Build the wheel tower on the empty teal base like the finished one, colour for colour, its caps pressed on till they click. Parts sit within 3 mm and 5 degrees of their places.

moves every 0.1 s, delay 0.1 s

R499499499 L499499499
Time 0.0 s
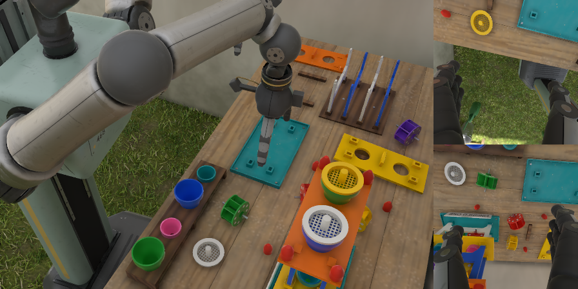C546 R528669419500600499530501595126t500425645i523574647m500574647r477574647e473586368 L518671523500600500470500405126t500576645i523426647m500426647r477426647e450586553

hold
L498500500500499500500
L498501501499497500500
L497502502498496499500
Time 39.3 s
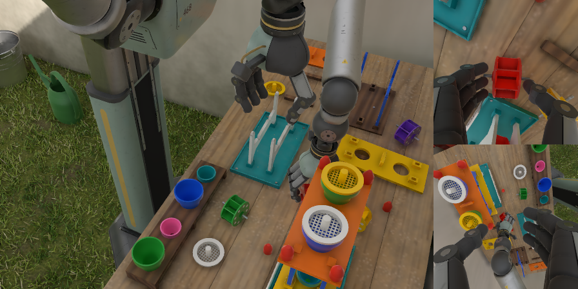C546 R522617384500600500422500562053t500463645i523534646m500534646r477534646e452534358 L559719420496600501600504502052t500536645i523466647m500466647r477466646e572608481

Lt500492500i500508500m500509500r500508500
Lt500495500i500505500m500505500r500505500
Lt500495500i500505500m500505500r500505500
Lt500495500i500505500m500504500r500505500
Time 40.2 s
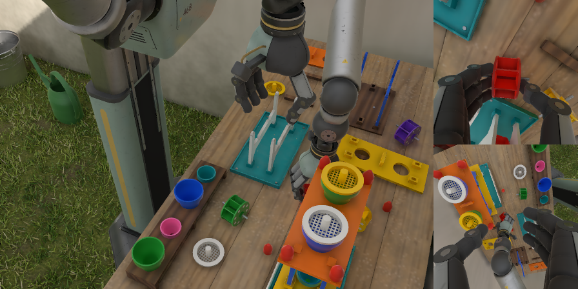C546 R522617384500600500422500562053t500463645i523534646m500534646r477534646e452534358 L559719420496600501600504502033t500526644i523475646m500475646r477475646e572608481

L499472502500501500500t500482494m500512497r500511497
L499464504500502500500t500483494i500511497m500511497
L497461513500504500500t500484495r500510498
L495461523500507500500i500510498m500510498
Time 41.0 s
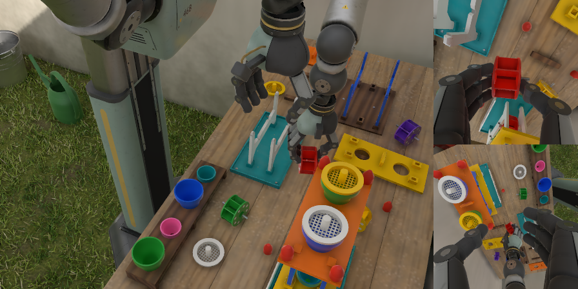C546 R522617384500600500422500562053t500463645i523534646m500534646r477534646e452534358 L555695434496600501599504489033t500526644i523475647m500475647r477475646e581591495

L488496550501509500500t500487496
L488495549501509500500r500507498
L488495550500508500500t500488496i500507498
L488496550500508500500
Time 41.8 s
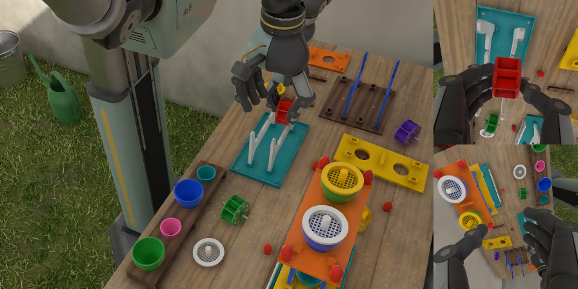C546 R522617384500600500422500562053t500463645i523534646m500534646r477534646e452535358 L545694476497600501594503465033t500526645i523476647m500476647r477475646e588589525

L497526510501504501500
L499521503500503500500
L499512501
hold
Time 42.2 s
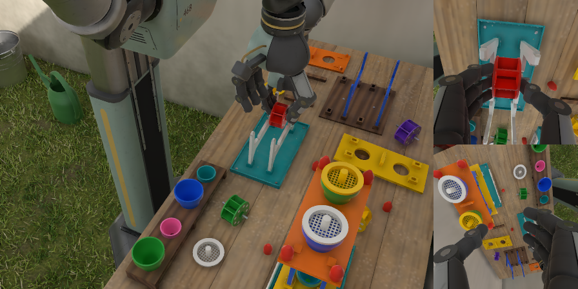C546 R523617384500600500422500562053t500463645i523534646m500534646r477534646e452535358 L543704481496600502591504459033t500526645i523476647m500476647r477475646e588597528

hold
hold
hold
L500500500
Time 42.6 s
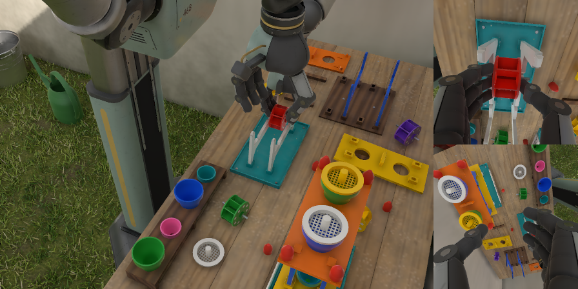C546 R522617384500600500422500562053t500463645i523534646m500534646r477534646e452535358 L543705481497600502591504458033t500526645i523476647m500476647r477475646e588597527

L500500499
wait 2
L499499501
hold
L499500501
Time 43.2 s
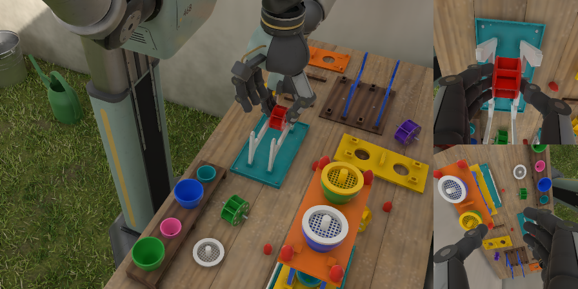C546 R522617384500600500422500562053t500463645i523534646m500534646r477534646e452535358 L543705481497600502591504458033t500526645i523476647m500476647r477475646e588597527

L499503501500499501500
L499504500
L499504500
L499504501
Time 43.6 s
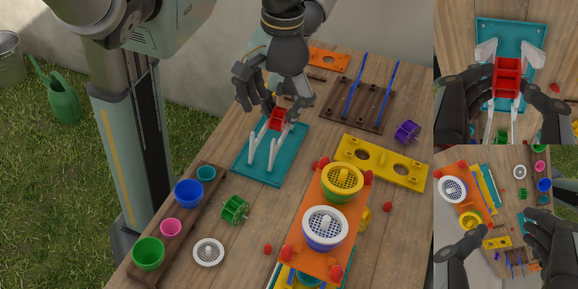C546 R522617384500600500422500562053t500463645i523534646m500534646r477534646e452535358 L543706481496600502591505459033t500526645i523476647m500476647r477475646e588598528

L500504501
L500504501
L499504501
L499504501
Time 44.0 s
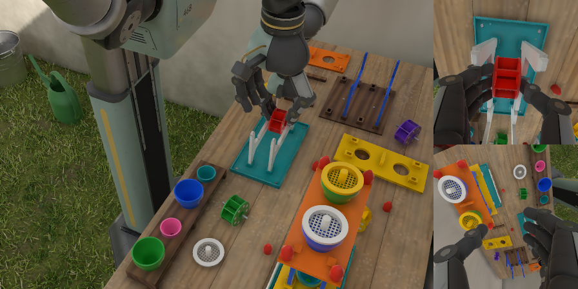C546 R522617384500600500422500562053t500463645i523534646m500534646r477534646e452535358 L543708481496600502591505459033t500526645i523476647m500476647r477475646e588600527

L499504501
L499503500
L500501500
hold
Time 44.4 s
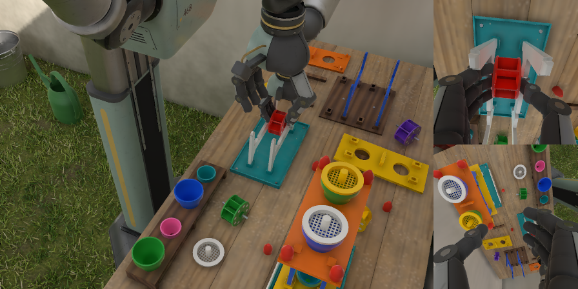C546 R522617384500600500422500562053t500463645i523534646m500534646r477534646e452535358 L543710481496600502591505459033t500526645i523476646m500476647r477475646e587601527

hold
R499510503 L499500501500501500500t500493498i500504499m500504499r500504499
R498522505 L499499501t500499500i500501500m500501500r500501500
R496533506e512519484 L500499500500500500500t500501500i500499500m500499500r500499500
R495540507e515523482 L500499500
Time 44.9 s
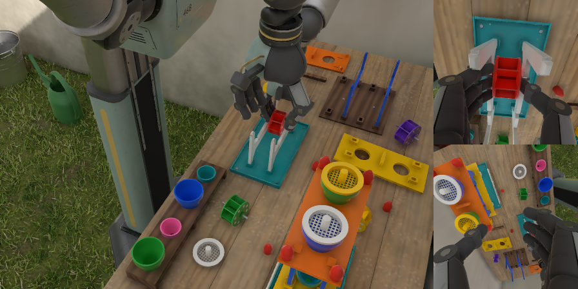C546 R522623385500600500422500562053t500463645i523534646m500534646r477534646e454536357 L543710481496600502591505458035t500528645i523475647m500475647r477475646e587601527

R495545508e517520487 Lt500501500i500499500m500499500r500499500
R495548509500500500500e520520489 L499499501i500499500m500499500r500499500
R495550510e523528486 L499498501t500505500i500495500m500495500r500495500
R495551510501500500500e525532486 L500496501t500508500i500493500m500493500r500494500
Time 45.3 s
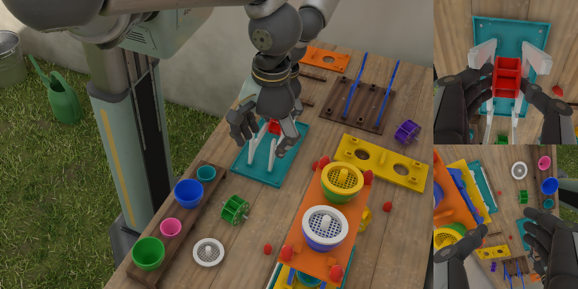C546 R520644388499600500422499562053t500463645i523534646m500534646r477534646e461546350 L543710481496600502591505459038t500529645i523473647m500473647r477473647e587601527

R495550509e524535487 L500488501t500505500
R494550509500501500500e526534490 L501477500r500497500
R494549509500501500500e525536492 L504467499
R494550510500500500500e524539493 L511462497
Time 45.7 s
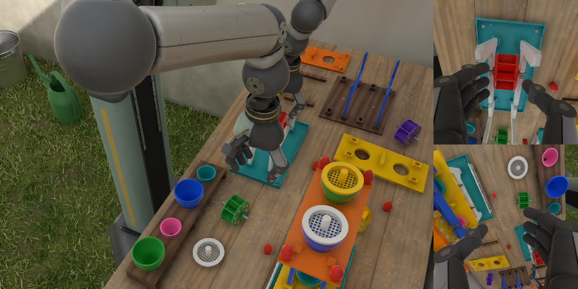C546 R518667392498600501422498563053t500463645i523534646m500534646r477534646e472560345 L544703481496600502591505459049t500534645i523467647m500467647r477468647e588597528

R493550513e523543495 L525467494500500499500
R492548516500500500500e523543498 L538477489e498476513
R488543523 L546491487
R486536528 L548502486500500499500
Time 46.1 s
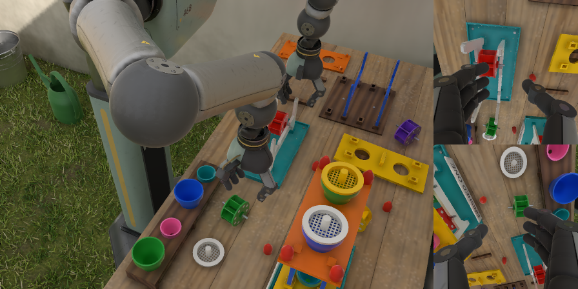C546 R515689398497600501422498563053t500463645i523534646m500534646r477534646e483578343 L557690477497600501591504458049t500534645i523467647m500467647r477467647e587585533

R487533526e522536507 L548508486
R489530519500500500500e513537504 L548510487
R493526510 L547510486499501499500
R497521504 L545509486
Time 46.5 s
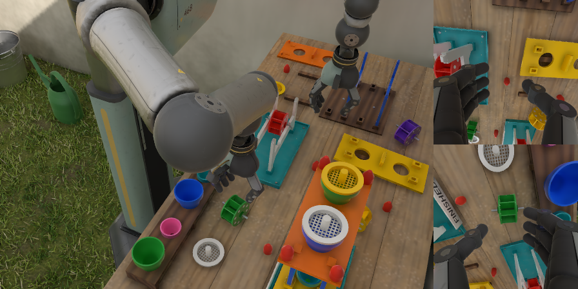C546 R510703408497600501422497563053t500463645i523534646m500534646r477534646e493594346 L579694471497600501591503458049t500534645i523467647m500467647r477467647e587585533

R498512501 L540508488500500498500
R499503500 L535507490
L528505492e500502487
R499499501 L521504494499500499500e500500490
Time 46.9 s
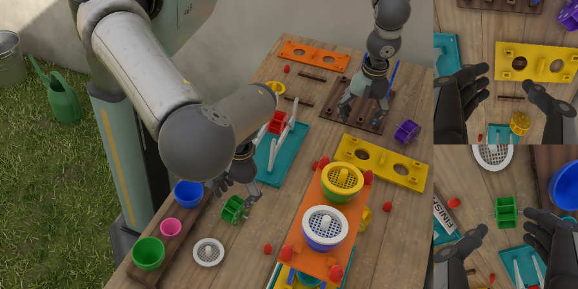C546 R509708408497600501422497563053t500463645i523534646m500534646r477534646e493598347 L597698466498600501591502458049t500534645i523467647m500467647r477467647e588588528

L511501496e500500494
Le500502497
hold
hold
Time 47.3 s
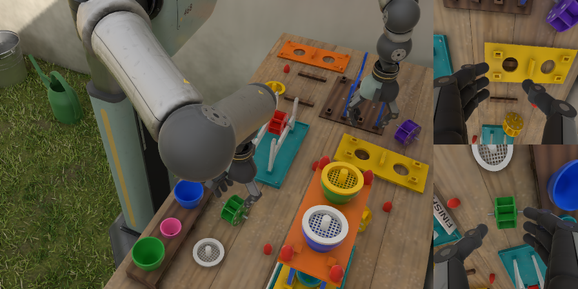C546 R509708408498600501422497563053t500463645i523534646m500534646r477534646e493599347 L601699465499600500591501458049t500534645i523467647m500467647r477467647e588588526

hold
hold
hold
R500499501
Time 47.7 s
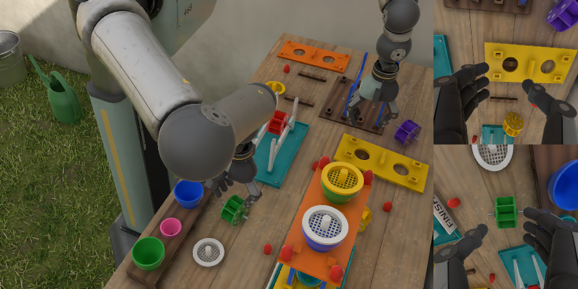C546 R509708408498600501422497563053t500463645i523534646m500534646r477534646e493598347 L601699465499600500591501458049t500534645i523467647m500467647r477467647e588588526

hold
hold
hold
hold
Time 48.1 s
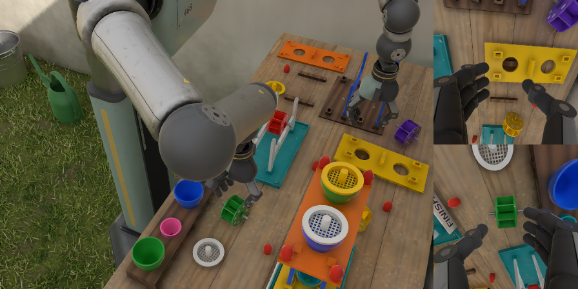C546 R510707408498600501422498563053t500463645i523534646m500534646r477534646e494598347 L601699465499600500591501458049t500534645i523467647m500467647r477467647e588588526

hold
hold
hold
hold
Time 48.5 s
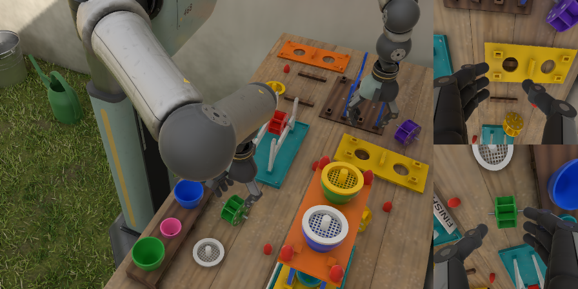C546 R510707408498600501422498563053t500463645i523534646m500534646r477534646e494598347 L601699465499600500591501458049t500534645i523467647m500467647r477467647e588588526

hold
hold
hold
hold
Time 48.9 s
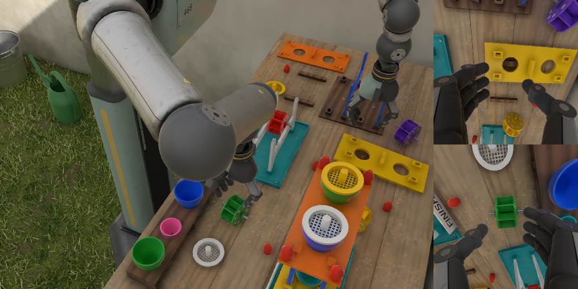C546 R510707408498600501422497563053t500463645i523534646m500534646r477534646e494598347 L601699465499600500591501458049t500534645i523467647m500467647r477467647e588588526

hold
hold
hold
hold
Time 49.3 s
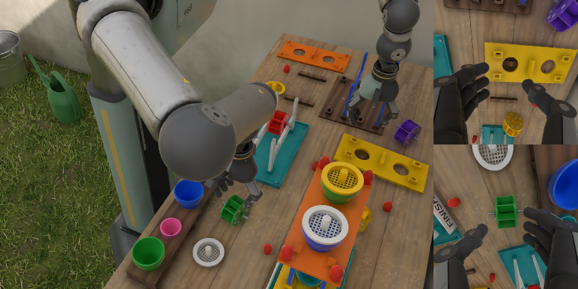C546 R510707408498600501422497563053t500463645i523534646m500534646r477534646e494598347 L601699465499600500591501458049t500534645i523467647m500467647r477467647e588588526

hold
R499503502
R498506502501500501500
R498508502
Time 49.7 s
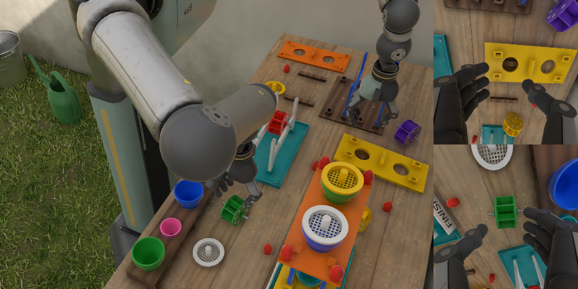C546 R510708408498600501422497563053t500463645i523534646m500534646r477534646e494599347 L601699465499600500591501458049t500534645i523467647m500467647r477467647e588588526

R498511501
R499515501
R500517500
R499515500
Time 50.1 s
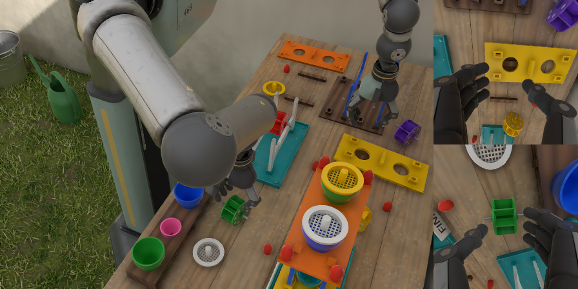C546 R509714409496600502422496563053t500463645i523534646m500534646r477534646e494603348 L601699465499600500591501458049t500534645i523467647m500467647r477467647e588588526

R499511501
R499506501
hold
hold
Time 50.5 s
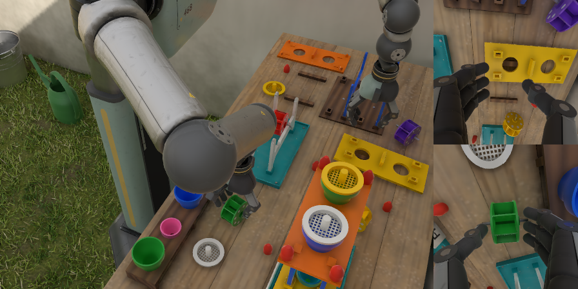C546 R509719409496600502422496563053t500463645i523534646m500534646r477534646e494606348 L601699465499600500591501458049t500534645i523467647m500467647r477467647e588588526

hold
Rt500503500i500497500m500497500r500497500
Rt500506500i500494500m500494500r500494500
Rt500510500i500491500m500491500r500491500
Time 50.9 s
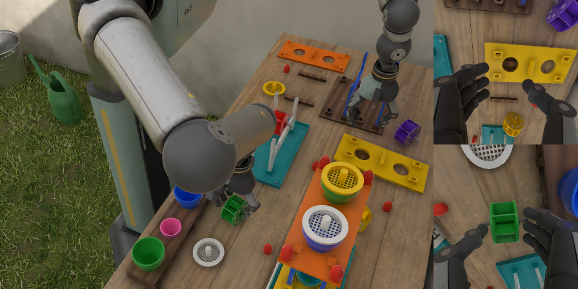C546 R509719409497600502422496563052t500464645i523534646m500534646r477534646e494606348 L601699465499600500591501458049t500534645i523467647m500467647r477467647e588588526

Rt500503500i500499500m500499500r500499500
Rt500513497i500494499m500494499r500494499
Rt500502500i500498500m500498500r500498500
Rt500503500i500496500m500496500r500496500
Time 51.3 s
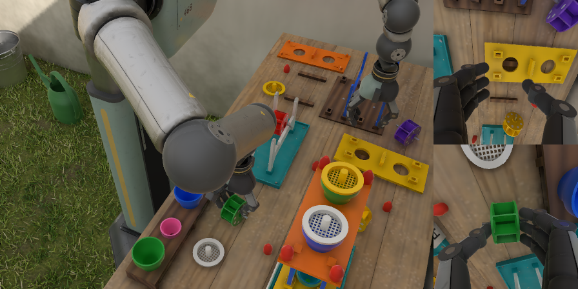C546 R509719409497600502422496563036t500473644i523527646m500527646r477527646e494606348 L601699465499600500591501458049t500534645i523467647m500467647r477467647e588588526

Rt500509498i500496499m500496499r500495499
Rt500522492i500490497m500490497r500490497
Rt500529487i500486496m500486496r500486496
R499495500t500526489r500487496
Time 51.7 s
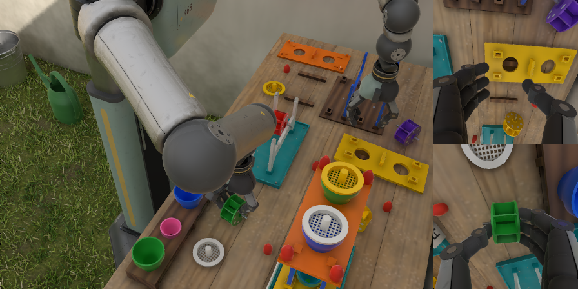C546 R509719409497600502422496563033t500475644i523525646m500525646r477525646e494606348 L601699465499600500591501458049t500534645i523467647m500467647r477467647e588588526

R500485501t500525490i500486496m500486496r500486496
R503474503500499500500t500523491e504481499
R508464507500498500500i500487497m500487497r500487497e510474503
R513457512500497500500t500522492e515469506
